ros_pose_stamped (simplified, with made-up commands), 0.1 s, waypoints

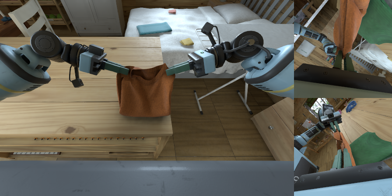R 487 -77 1012, -5 93 -36, 90 -12 -42, 6. L 487 75 1015, -3 -93 -36, 90 13 -42, 8. Base. Head 0 55. Camera 197 0 1268, 57 0 -82, 0 -100 0
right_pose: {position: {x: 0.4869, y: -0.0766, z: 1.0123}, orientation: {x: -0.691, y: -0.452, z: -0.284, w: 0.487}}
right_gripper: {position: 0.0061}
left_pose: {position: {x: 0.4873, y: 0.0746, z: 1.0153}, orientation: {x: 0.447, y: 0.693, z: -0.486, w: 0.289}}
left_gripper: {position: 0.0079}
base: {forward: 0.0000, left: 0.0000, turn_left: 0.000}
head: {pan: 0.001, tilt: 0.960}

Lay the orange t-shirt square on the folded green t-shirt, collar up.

right_pose: {position: {x: 0.5111, y: -0.0740, z: 0.9955}, orientation: {x: -0.722, y: -0.403, z: -0.243, w: 0.507}}
right_gripper: {position: 0.0041}
left_pose: {position: {x: 0.5104, y: 0.0779, z: 0.9977}, orientation: {x: 0.399, y: 0.726, z: -0.503, w: 0.246}}
left_gripper: {position: 0.0041}
base: {forward: 0.0000, left: -0.0002, turn_left: 0.000}
head: {pan: 0.001, tilt: 0.965}
